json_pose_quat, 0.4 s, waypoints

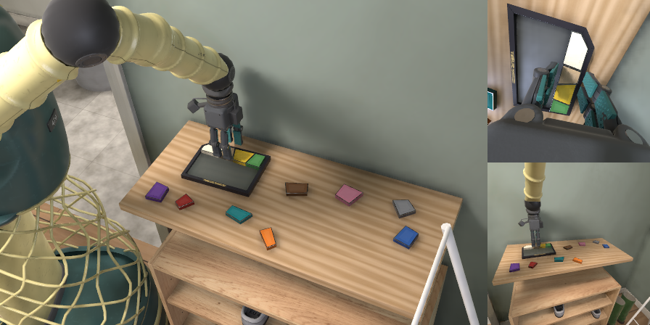R 613 42 48, 0 0 -100, 39 92 0, 47. Base. Camera 840 -1040 1076, -12 70 -71, 99 8 -10
{"arm": {"position": [0.613, 0.042, 0.048], "rotation": [0.001, 0.200, 0.980, -0.001], "gripper": 0.047}, "base": [0.000, 0.000, 0.000]}

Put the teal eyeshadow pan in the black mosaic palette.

{"arm": {"position": [0.630, -0.046, 0.078], "rotation": [0.002, 0.217, 0.976, 0.002]}}
